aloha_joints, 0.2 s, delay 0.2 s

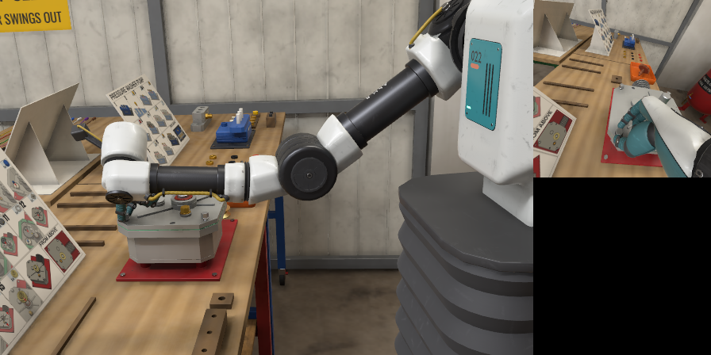R joints 48 1 48 -42 -92 120, 614 -377 1021, 36 -18 -91, -44 -90 0, 5, tips 14 34 124, 15 61 126, 7 45 63, -10 43 56, -22 41 51. Torso joints 462. Base. Camera 421 696 1442, -8 -94 -32, -99 10 -4
[0.832, 0.025, 0.835, -0.737, -1.601, 2.099, 0.05, 0.014, 0.034, 0.124, 0.015, 0.061, 0.126, 0.007, 0.045, 0.063, -0.010, 0.043, 0.056, -0.022, 0.041, 0.051, 0.462, 0.000, 0.000, 0.000]

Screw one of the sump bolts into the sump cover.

[0.616, 0.132, 1.268, -0.429, -1.399, 1.390, 0.11, 0.014, 0.028, 0.124, 0.014, 0.065, 0.125, 0.007, 0.043, 0.071, -0.010, 0.041, 0.061, -0.022, 0.039, 0.055, 0.462, 0.000, 0.000, 0.000]
